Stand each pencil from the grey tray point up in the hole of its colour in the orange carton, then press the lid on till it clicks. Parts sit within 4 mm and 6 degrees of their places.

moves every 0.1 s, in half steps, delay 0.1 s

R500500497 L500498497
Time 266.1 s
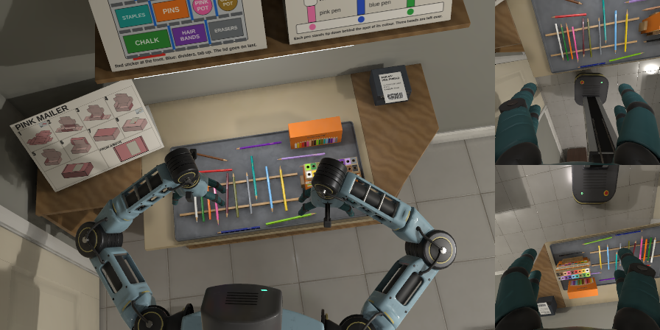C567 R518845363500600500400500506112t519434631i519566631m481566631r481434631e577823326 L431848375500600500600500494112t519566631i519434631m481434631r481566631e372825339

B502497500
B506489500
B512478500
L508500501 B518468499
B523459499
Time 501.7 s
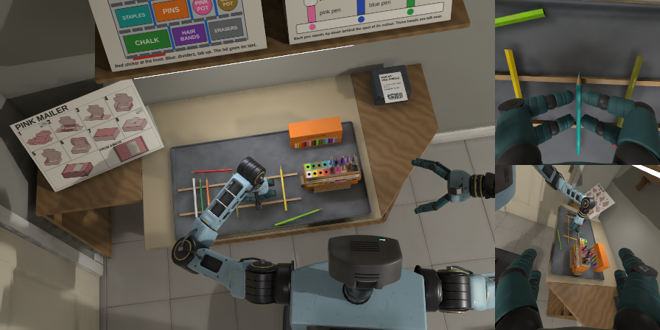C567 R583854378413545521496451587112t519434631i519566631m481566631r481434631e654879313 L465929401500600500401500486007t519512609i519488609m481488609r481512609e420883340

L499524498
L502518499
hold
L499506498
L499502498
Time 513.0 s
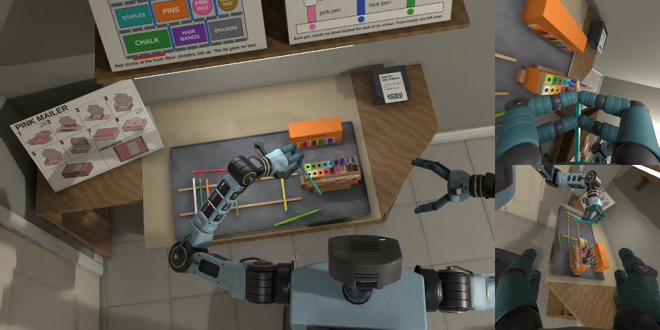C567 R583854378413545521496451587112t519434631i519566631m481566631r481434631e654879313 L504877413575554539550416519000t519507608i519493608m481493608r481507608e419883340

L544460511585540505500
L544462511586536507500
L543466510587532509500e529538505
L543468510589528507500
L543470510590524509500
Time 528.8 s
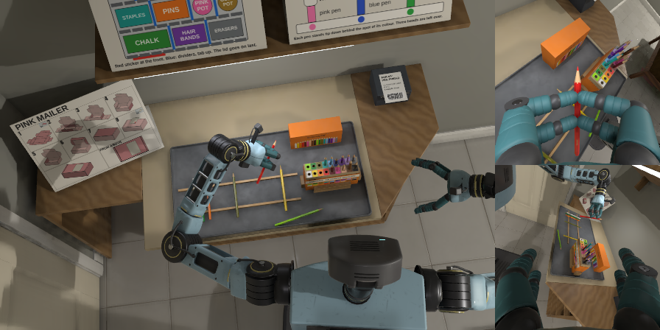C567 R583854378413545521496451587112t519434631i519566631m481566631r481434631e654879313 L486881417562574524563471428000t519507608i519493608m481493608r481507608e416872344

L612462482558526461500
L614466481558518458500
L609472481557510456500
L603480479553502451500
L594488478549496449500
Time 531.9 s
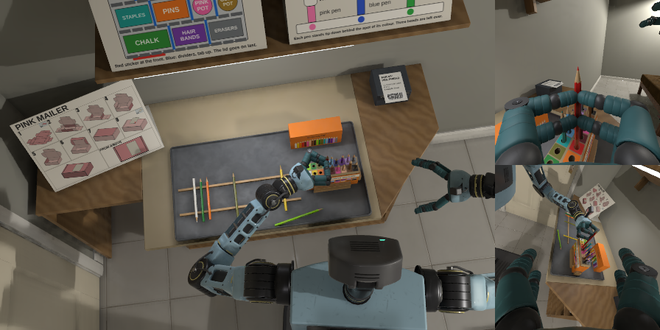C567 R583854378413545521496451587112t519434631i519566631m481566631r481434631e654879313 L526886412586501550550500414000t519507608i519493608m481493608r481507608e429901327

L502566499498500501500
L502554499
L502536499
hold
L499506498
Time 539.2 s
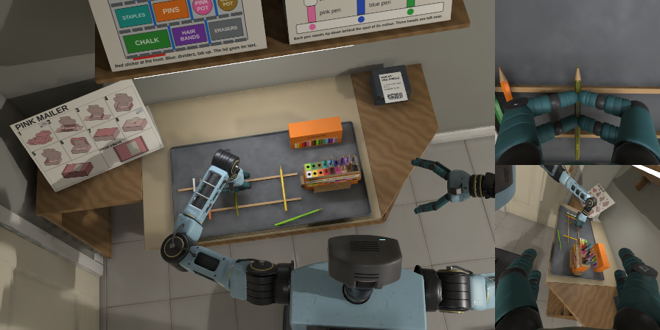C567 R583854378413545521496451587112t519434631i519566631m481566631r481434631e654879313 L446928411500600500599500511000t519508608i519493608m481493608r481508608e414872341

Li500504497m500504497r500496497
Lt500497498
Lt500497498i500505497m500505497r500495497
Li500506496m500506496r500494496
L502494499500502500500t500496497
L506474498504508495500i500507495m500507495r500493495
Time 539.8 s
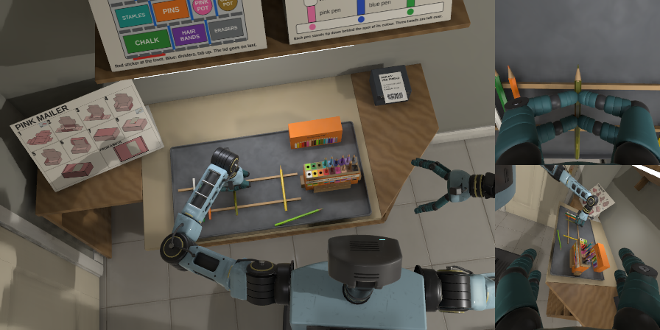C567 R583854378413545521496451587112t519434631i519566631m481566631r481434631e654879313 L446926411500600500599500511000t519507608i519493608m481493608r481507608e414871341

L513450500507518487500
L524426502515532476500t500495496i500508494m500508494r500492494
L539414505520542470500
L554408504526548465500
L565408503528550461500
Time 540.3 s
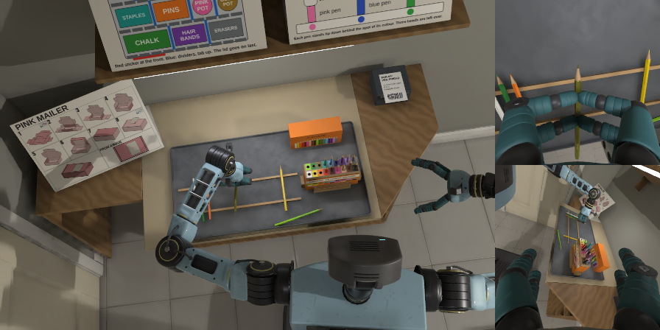C567 R583854378413545521496451587112t519434631i519566631m481566631r481434631e654879313 L452913412516598509598485488000t519507607i519493608m481493608r481507608e411866338

L575410503530548460500
L582412505532548460500
L588416506537546459500
L590420506540542460500
L592424505541540458500
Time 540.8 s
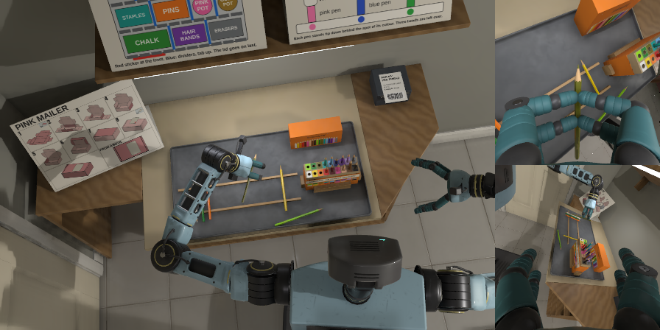C567 R583854378413545521496451587112t519434631i519566631m481566631r481434631e654879313 L467897413543588519584469455000t519507607i519493608m481493608r481507608e410863336

L594428504543536457500
L596430504545532457500
L599434504548528458500
L599438504551524458500e511540501
L598444506551520458500e516550505
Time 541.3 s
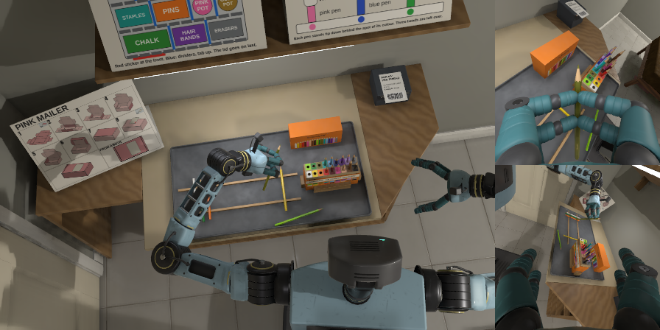C567 R583854378413545521496451587112t519434631i519566631m481566631r481434631e654879313 L489881415572562531559469425000t519507607i519493608m481493608r481507608e410866335

L599450507554516459500
L597456508555510457500
L596466507557504459500
L590474506558498461500
L576486504553494464500
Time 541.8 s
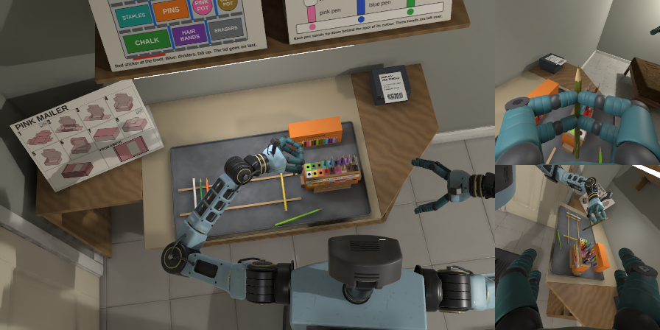C567 R583854378413545521496451587112t519434631i519566631m481566631r481434631e654879313 L509872417587526542546486412000t519507607i519493608m481493608r481507608e416879336

L562498502547490469500
L544514501535490476500
L530524500525492483500
L516522498
hold
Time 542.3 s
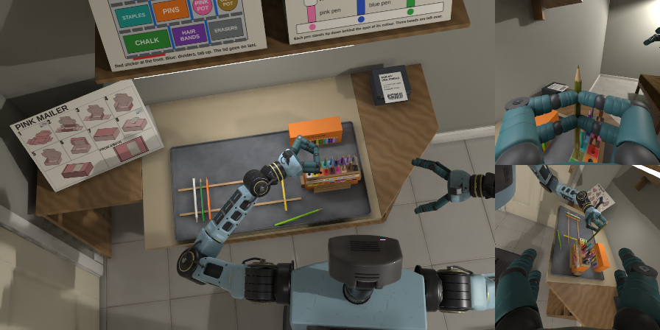C567 R583854378413545521496451587112t519434631i519566631m481566631r481434631e654879313 L518874418587502549549499413000t519507607i519494607m481493608r481507608e422891334

hold
hold
hold
L504502499
L510506500
L510508500
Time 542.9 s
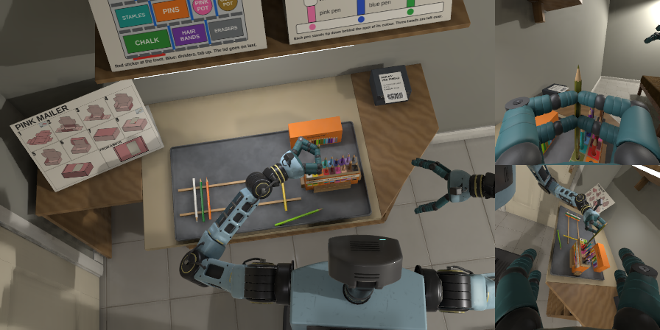C567 R583854378413545521496451587112t519434631i519566631m481566631r481434631e654879313 L519875418587501550550500413000t519507607i519494607m481495606r481505607e424893334

L504508499
hold
hold
hold
hold
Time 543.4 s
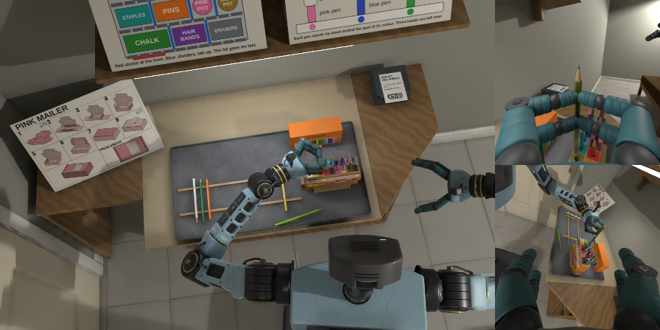C567 R583854378413545521496451587112t519434631i519566631m481566631r481434631e654879313 L520876418587501550550500413000t519507607i519493608m481495606r481506607e425894334

L500500497498500504500
L500500497495500506500
L499498496493500508500
L499498496492500509500
L498498497
hold
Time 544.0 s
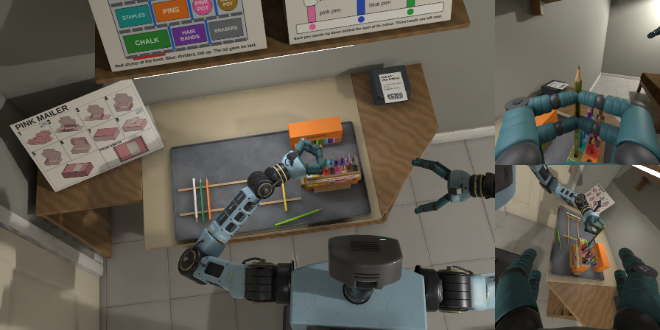C567 R583854378413545521496451587112t519434631i519566631m481566631r481434631e654879313 L520876418586506550550499413000t519507608i519493608m481495606r481506607e423890335

hold
hold
hold
L499504498
L498510497
L499516498
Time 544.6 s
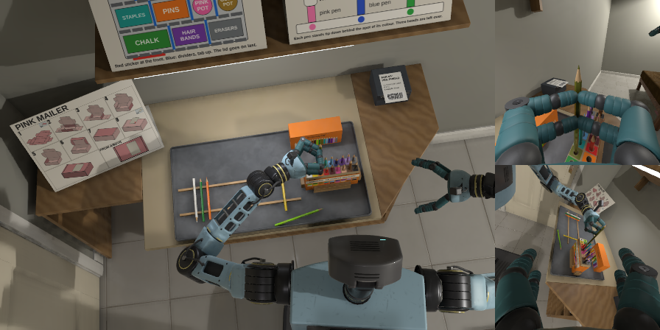C567 R583854378413545521496451587112t519434631i519566631m481566631r481434631e654879313 L520877418586508550550499413000t519507608i519493608m481495606r481506607e422890335

L499522498
L502532499498500501500
L502542499
L502554499
L500566500500500503500
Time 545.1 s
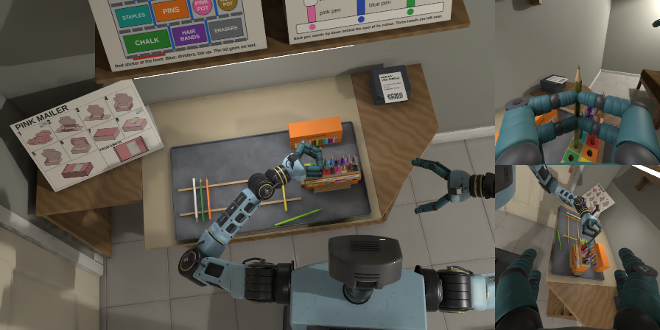C567 R583854378413545521496451587112t519434631i519566631m481566631r481434631e654879313 L520884418586508550550498413000t519507608i519493608m481495606r481506607e424893333

L499572498
L499570498
L499550498
hold
hold
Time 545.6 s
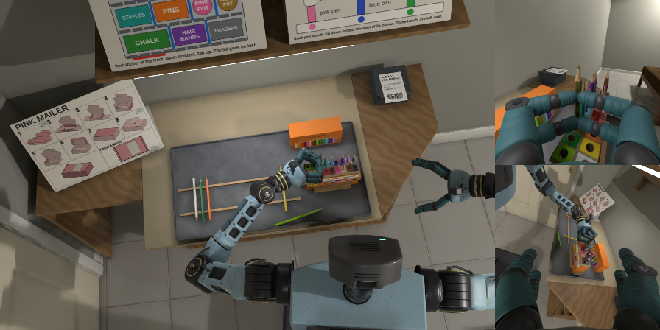C567 R583854378413545521496451587112t519434631i519566631m481566631r481434631e654879313 L520896418586509550550499413000t519507608i519493608m481495606r481506607e428898330

hold
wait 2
Lt500498499i500504497m500503498r500497498
Lt500500501i500501500m500500499r500500499
Lt500502500i500498500m500498500r500502500
Lt500503500i500496500m500497500r500503500
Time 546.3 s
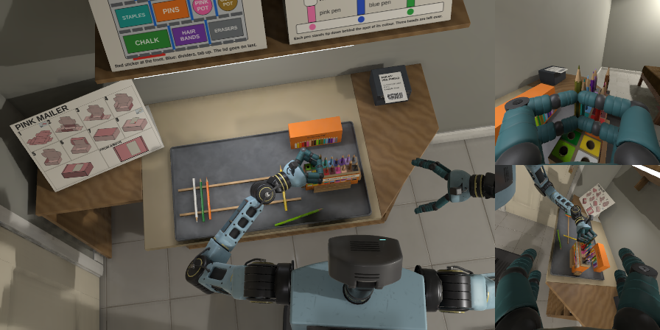C567 R583854378413545521496451587112t519434631i519566631m481566631r481434631e654879313 L520897418586509550550499413000t519508608i519493608m481494606r481507607e427898329

Li500497500
Li500497500m500498500
Lt500501500m500497501r500502501
Lt500501501m500497502
L498498497i500499501m500497502r500502502
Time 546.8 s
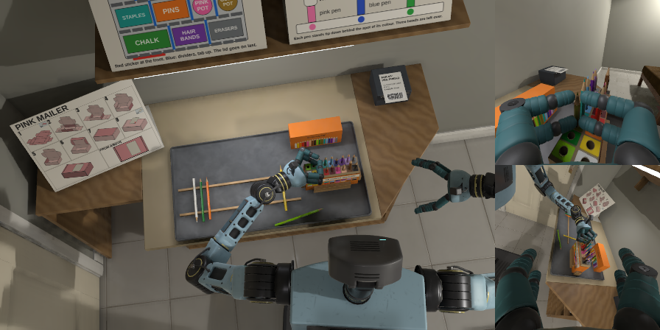C567 R583854378413545521496451587112t519434631i519566631m481566631r481434631e654879313 L520897418586509550550499413006t519511608i519489608m481491607r481510607e428898330

L495496494
L484486489498502504500t500501500
L464470482496508511500m500499501
L440460478491514522500
L419458477487524535500
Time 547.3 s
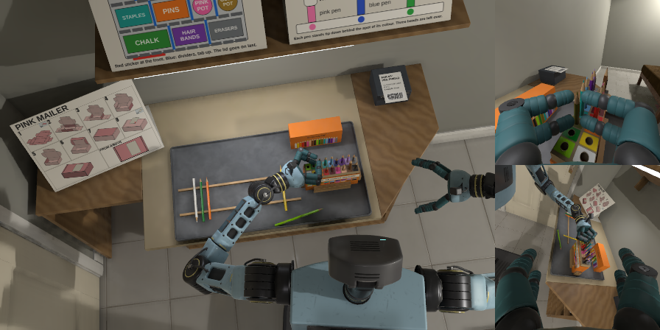C567 R583854378413544521496451587112t519434631i519566631m481566631r481434631e654879313 L517894416587513548548499412008t519512609i519488609m481488609r481511609e422893329

L403468479480528546500
L393480482473528554500
L385494485467522556500
L379504487463516556500
L376514489458508557500
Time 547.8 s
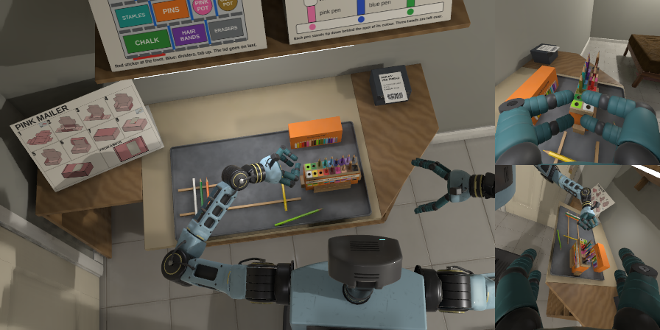C567 R583854378413544521496451587112t519434631i519566631m481566631r481434631e654879313 L497891412583548528533497406008t519512609i519488609m481488609r481511609e412874332

L374522491455500557500
L373528492454490555500
L371532490453482554500
L373534492453472551500
L375538492456462551500
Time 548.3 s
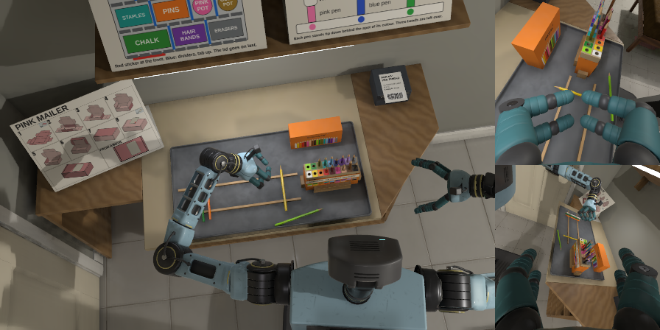C567 R583854378413545521496451587112t519434631i519566631m481566631r481434631e654879313 L471897410559580510540481410008t519512609i519488609m481488609r481511609e411866335

L378542493458452550500
L383546492462444549500
L387550494465436547500
L392554494471428545500
L395558495477422543500
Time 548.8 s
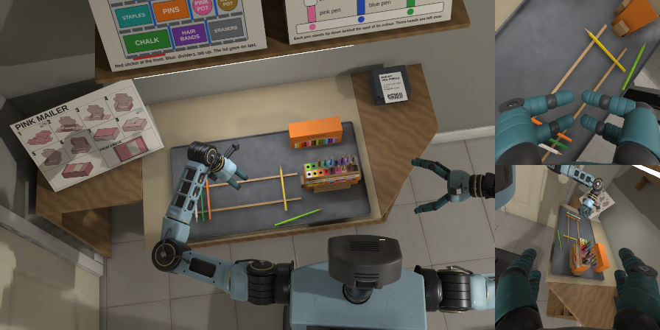C567 R583854378413545521496451587112t519434631i519566631m481566631r481434631e654879313 L446906409528596500575478438008t519512609i519488609m481488609r481511609e410864336

L400560494483416541500
L410558494489416539500
L422558494496418534500
L442558494500430526500
L461558495502448519500
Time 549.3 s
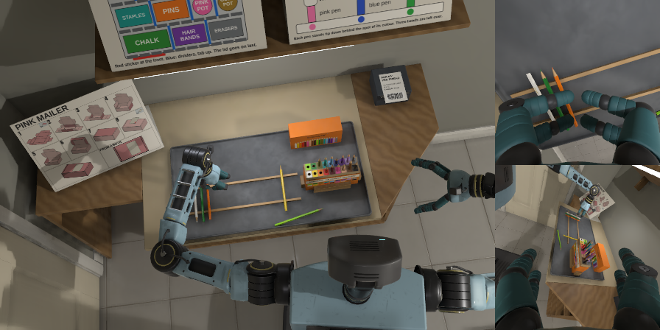C567 R583854378413545521496451587112t519434631i519566631m481566631r481434631e654879313 L427918409503600499600497491008t519512609i519488609m481488609r481511609e410863334

L476548495501468512500
L488530497
hold
hold
L500500497501500502500
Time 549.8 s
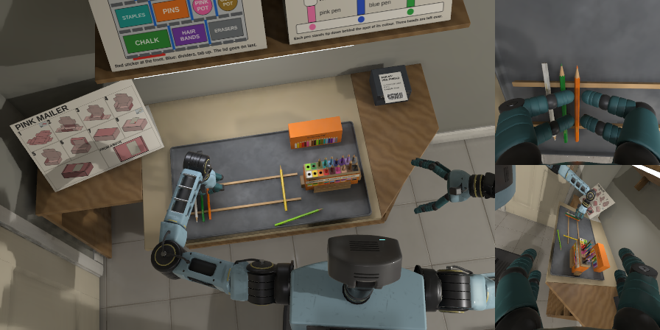C567 R583854378413545521496451587112t519434631i519566631m481566631r481434631e654879313 L423926408497600499599503510008t519512609i519488609m481488609r481511609e410864334

hold
hold
L499510498
L499522498
L499530498
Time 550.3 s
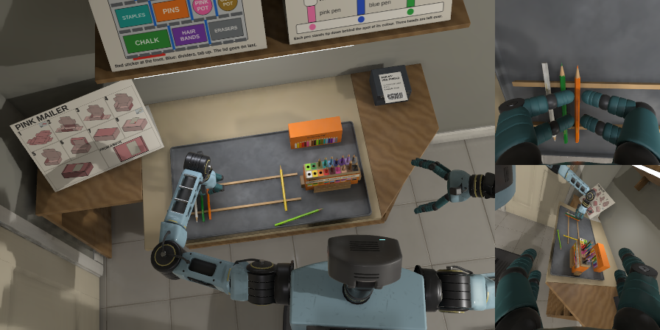C567 R583854378413545521496451587112t519434631i519566631m481566631r481434631e654879313 L423927408497600499599504510008t519512609i519488609m481488609r481511609e410865334

L500530497
L502524499
L502518499
hold
hold
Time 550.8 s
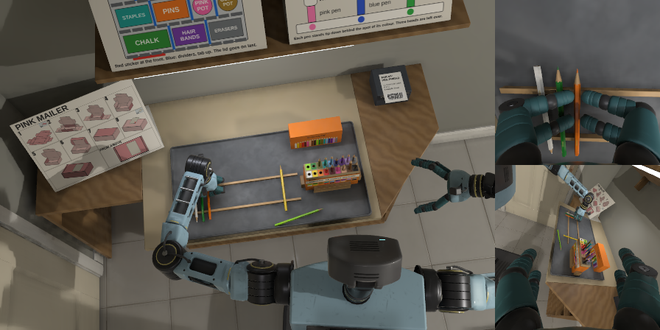C567 R583854378413545521496451587112t519434631i519566631m481566631r481434631e654879313 L423932408497600499599503510008t519512609i519488609m481488609r481511609e410867334

hold
Lt500495500i500505500m500505500r500495500
hold
Li500505500m500505500r500495500
Lt500500499i500501499m500501499r500499499
L500500497t500498498i500504497m500504497r500496497
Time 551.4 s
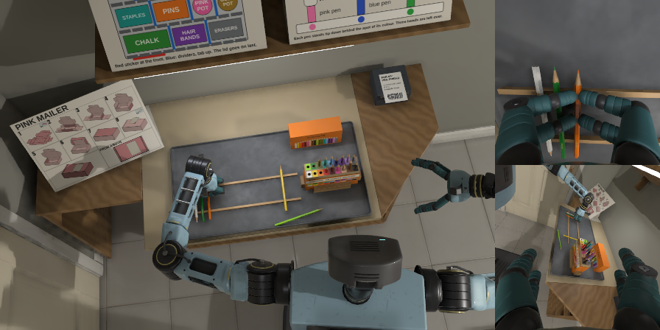C567 R583854378413545521496451587112t519434631i519566631m481566631r481434631e654879313 L423932408497600499599503510001t519509608i519492609m481491609r481508609e410866334

L500498497m500504496
L500496497i500503497r500497497
L500492497m500502498
L500486497r500498498
L499472498i500503498m500503498r500497498
L502464499r500496498
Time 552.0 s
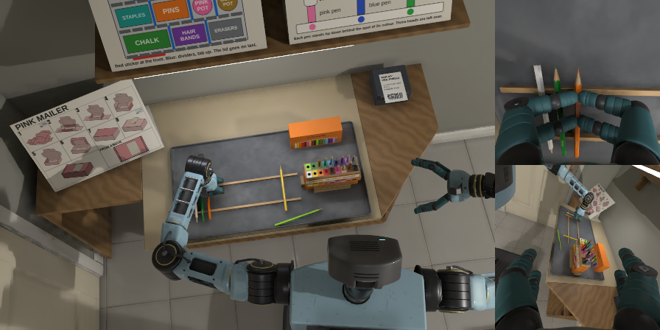C567 R583854378413545521496451587112t519434631i519566631m481566631r481434631e654879313 L423930408496600499599504510000t519508608i519493608m481492608r481507608e410866333

L502468499t500498498i500504497m500504497r500496497
Lr500495497
Lt500497498i500505497m500505497r500495496
Li500506496m500506496r500494496
L499498498t500496498r500493495
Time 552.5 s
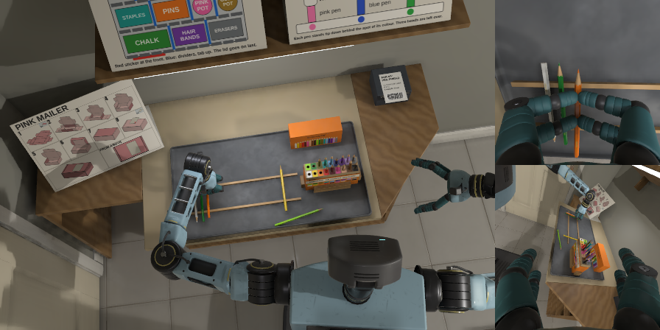C567 R583854378413545521496451587112t519434631i519566631m481566631r481434631e654879313 L423926408497600500599503510000t519508608i519493608m481493608r481507608e410864333

Lt500496497i500507495m500507495
L503486498499506498500r500492494
L509464498498518494500t500495496i500508494m500508494
L522442499500536487500
L537428499501554482500
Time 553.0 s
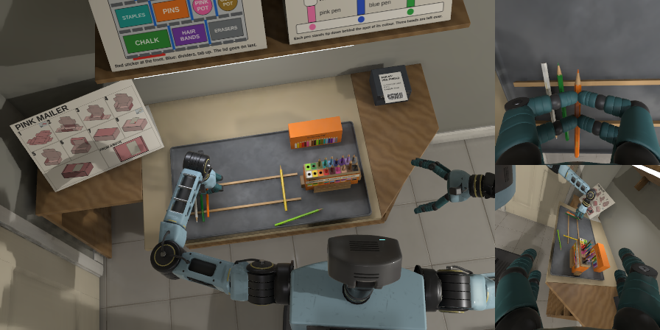C567 R583854378413545521496451587112t519434631i519566631m481566631r481434631e654879313 L424922408499600499600501501000t519507608i519493608m481493608r481507608e409863333

L556420500502568476500
L569418498504574472500
L579418497508576468500
L587420499514574466500
L594422498518570464500
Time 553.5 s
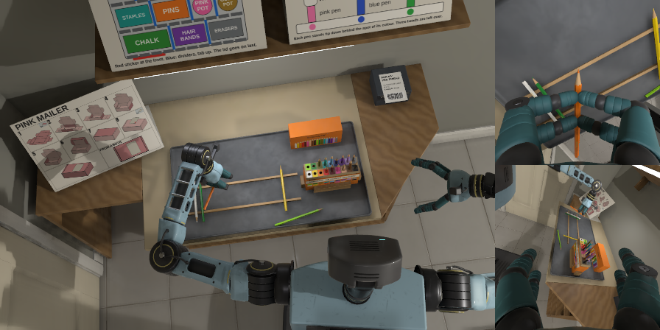C567 R583854378413545521496451587112t519434631i519566631m481566631r481434631e654879313 L438906408518598500587484453000t519507607i519493608m481493608r481507608e410862335

L598424500520566464500
L601428500524562462500
L604430504528558461500
L607434501531552458500
L610438499534546456500
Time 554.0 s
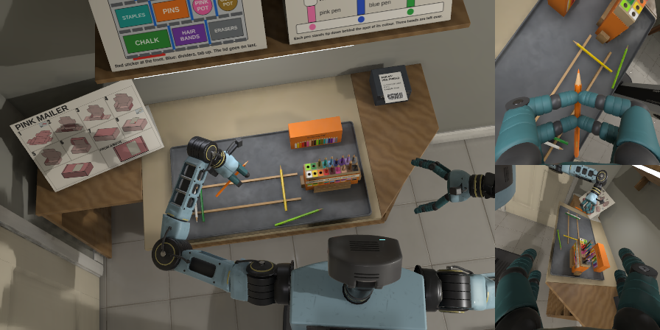C567 R583854378413545521496451587112t519434631i519566631m481566631r481434631e654879313 L459891409542591503554478419000t519507607i519494608m481493608r481507608e411864338

L612442497537540454500
L614446498539534452500
L614448498539526450500
L614452498539520450500
L613456499538512448500
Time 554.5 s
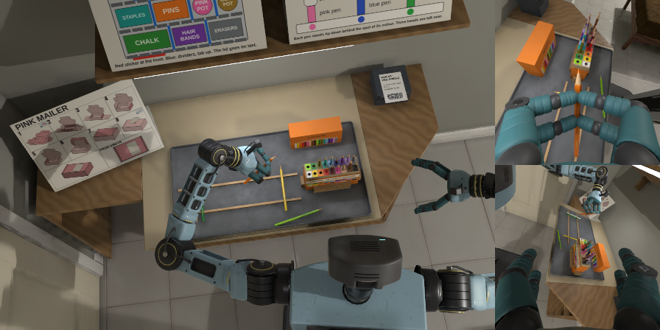C567 R583854378413545521496451587112t519434631i519566631m481566631r481434631e654879313 L482880409570571512527490404000t519507607i519494608m481493608r481507608e412868338

L614460501537504446500
L612466502536496445500
L608472500533488444500
L603480499529480442500
L596488500526472442500t500496498i500507496m500507496r500492494
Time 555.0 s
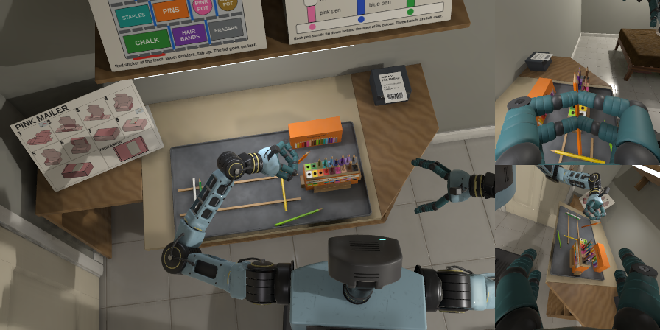C567 R583854378413545521496452587112t519434631i519566631m481566631r481434631e654879313 L505873410589537528528504404000t519506606i519496606m481495606r481505607e415879336

L582496498521470446500
L563504497515468451500
L546512495511472459500t500495497
L532522496507480470500
L519524495503488480500r500491493
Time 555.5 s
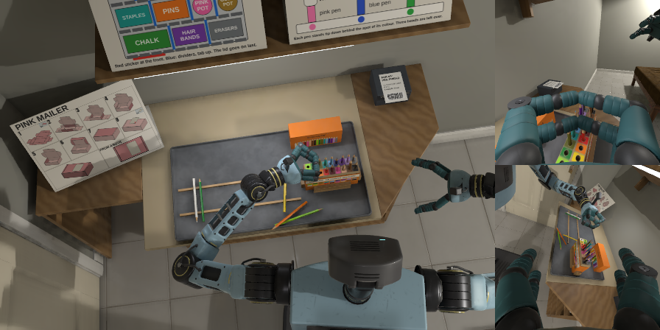C567 R583854378413545521496451587112t519434631i519566631m481566631r481434631e654879313 L519874411588504547547502412000t519506607i519495607m481495606r481506608e421890330

L510516497
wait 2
Li500508494
hold
L499498498497500500500
L496496495486502498500t500497498i500504496m500504497r500494495
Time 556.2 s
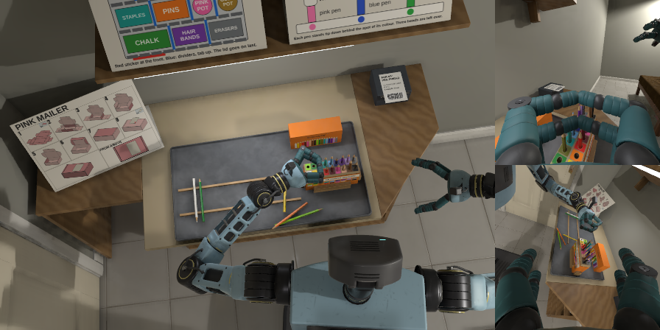C567 R583854378413545521496451587112t519434631i519566631m481566631r481434631e654879313 L520876411587501550550500413000t519506607i519495607m481495606r481506608e422893328

L494492492468506497500t500502500i500498500m500498501r500501499
L487496487444510495500t500505502i500493502m500493503r500506501
L482500483425512494500t500505501
L474512480412510497500
L470518475404506500500
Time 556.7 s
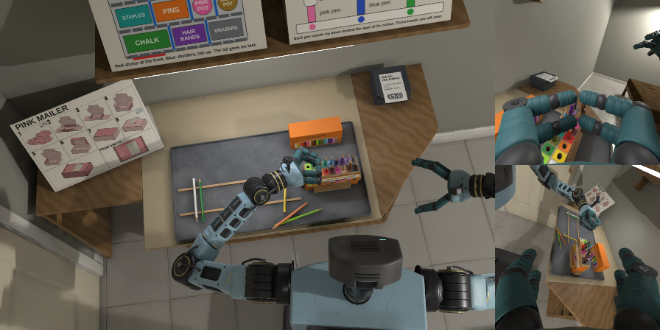C567 R583854378413544521496451587112t519434631i519566631m481566631r481434631e654879313 L518876409590513543544470416005t519511609i519490609m481490609r481511609e418885331

L467526470400500504500
L466530468399492507500i500499500m500499500
L466534468400484511500
L466536468401478516500
L464538467403472519500
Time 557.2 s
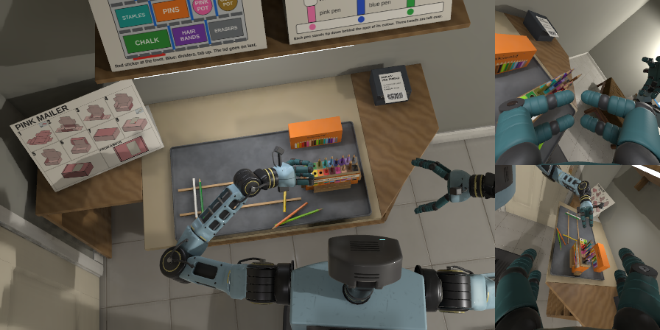C567 R583854378413544521496451587112t519434631i519566631m481566631r481434631e654879313 L512882403588540526548424456007t519512609i519488609m481488609r481512609e412873333

L463540465406466522500
L464542462410460524500
L465542464414454529500
L465542464418448531500
L465542464423442534500
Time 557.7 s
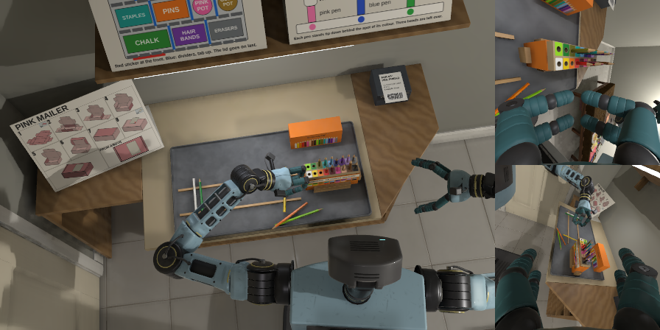C567 R583854378413545521496451587112t519434631i519566631m481566631r481434631e654879313 L504891396574566513562425523008t519512609i519488609m481488609r481512609e411867335

L466542463427436536500
L469544463432432537500
L470544465439426539500
L472546466443424541500
L470546468449420542500
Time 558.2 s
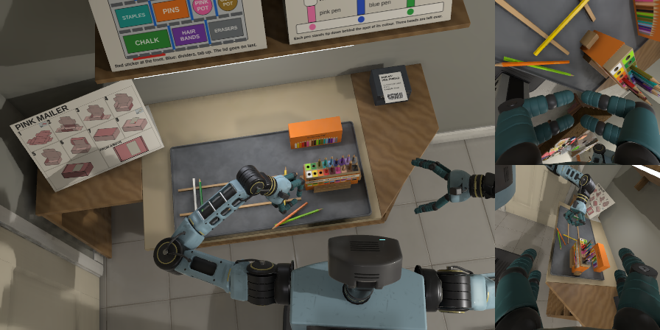C567 R583854378413545521496451587112t519434631i519566631m481566631r481434631e654879313 L497901389551586504550466579008t519512609i519488609m481488609r481512609e412867338

L473548468455418543500
L473550468463414544500
L476550468469412544500
L477552470474410545500
L478554474480410546500
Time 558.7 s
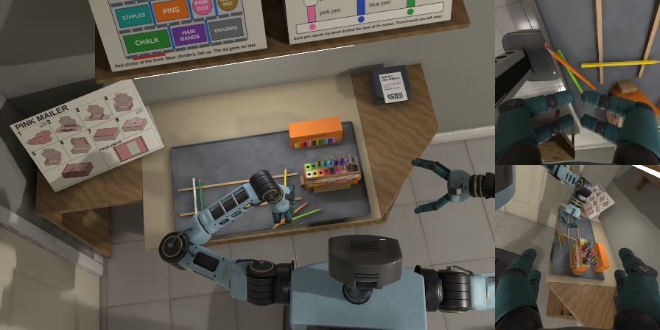C567 R583854378413545521496451587112t519434631i519566631m481566631r481434631e654879313 L491912382523597499499502600008t519512609i519488609m481488609r481512609e415871343

L480552477487412543500
L483552481492420539500
L486550485496440531500
L487548490499460521500
L492534493500478513500
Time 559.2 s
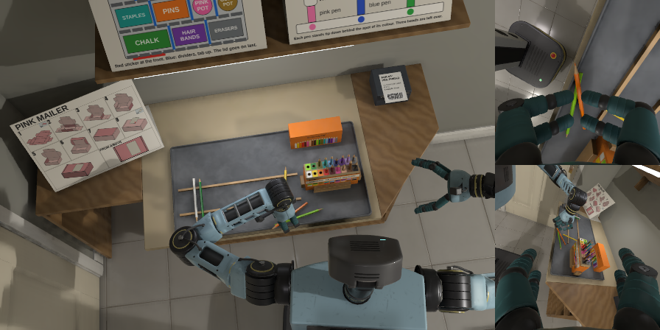C567 R583854378413545521496451587112t519434631i519566631m481566631r481434631e654879313 L486922379497600496446502584008t519512609i519488609m481488609r481512609e420878347

hold
L498506497
hold
hold
L498510497
